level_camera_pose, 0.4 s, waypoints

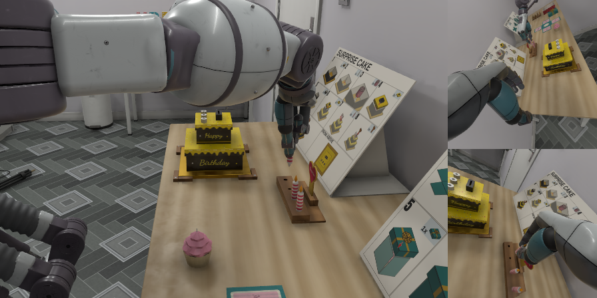R 145 336 777, 0 100 0, 45 0 89, 0, tips 21 46 153, 24 72 155, 9 56 79. L 42 235 1272, 0 100 0, -51 0 86, 68, tips 22 -14 153, 30 -102 155, 6 -102 154. Base. Camera 1239, 0 40 92, 100 0 0
R536584444500600500545500589000t500500500i500500500m500500500 L511559568500600500449500586068t500500500i500500500m500500500 B500500500

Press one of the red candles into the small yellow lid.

R529574452500600500547500588000t502514495i503485495m500499500
